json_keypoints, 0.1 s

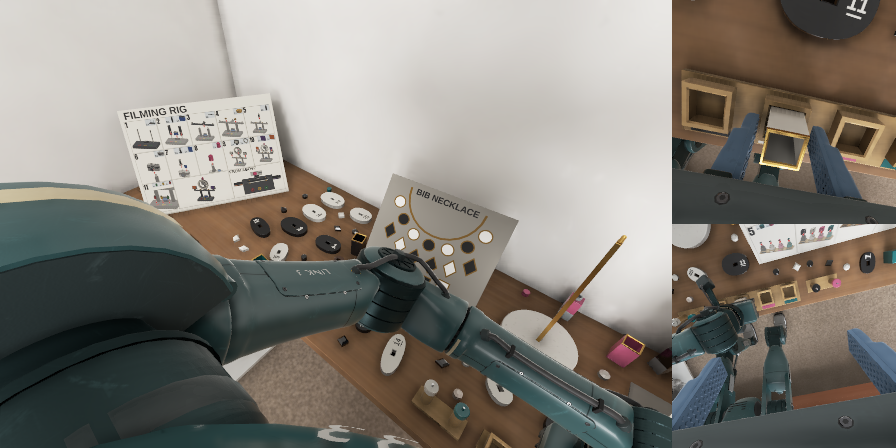R 373 -242 413, 0 0 -100, 0 -100 0, 110. L 361 -115 43, 0 0 -100, 1 -100 0, 45. Base. Head 42 42. Camera 91 56 625, 55 50 -67, 67 -74 0
{"right": {"points": [373.2, -242.1, 532.9, 373.2, -177.1, 412.9, 373.2, -307.1, 412.9]}, "left": {"points": [360.4, -115.3, 162.7, 361.0, -147.4, 42.6, 360.7, -82.0, 42.9]}, "base": [0.0, 0.0, 0.000], "head": [0.733, 0.733]}

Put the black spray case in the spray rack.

{"right": {"points": [373.1, -242.1, 532.9, 373.1, -177.0, 412.9, 373.1, -307.0, 412.8]}, "left": {"points": [360.3, -115.2, 178.7, 361.0, -147.4, 58.6, 360.6, -82.0, 58.8]}, "head": [0.732, 0.733]}
